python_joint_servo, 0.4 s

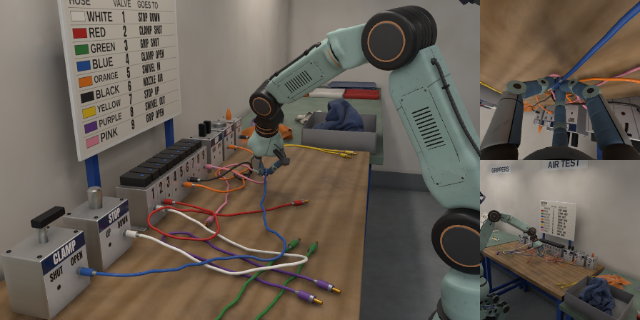R joints 29 8 101 -20 40 -30, 447 -315 64, 16 -44 -88, 96 29 3, 5, tips 0 -18 144, 4 5 145, -6 4 145. Torso joints 73. Base. Camera 175 803 461, 28 -91 -30, -96 -29 -1
arm.servo_j([0.498, 0.142, 1.766, -0.345, 0.699, -0.522])
arm.gripper.move(0.005)
arm.move_thumb(0.000, -0.018, 0.144)
arm.move_index(0.004, 0.005, 0.145)
arm.move_middle(-0.006, 0.004, 0.145)
torso.move(0.073)
base.move(0.000, 0.000, 0.000)

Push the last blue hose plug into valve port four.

arm.servo_j([0.460, 0.095, 1.786, -0.050, 0.591, -1.207])
arm.gripper.move(0.030)
arm.move_thumb(0.000, 0.008, 0.128)
arm.move_index(-0.026, -0.015, 0.113)
arm.move_middle(0.027, -0.015, 0.112)
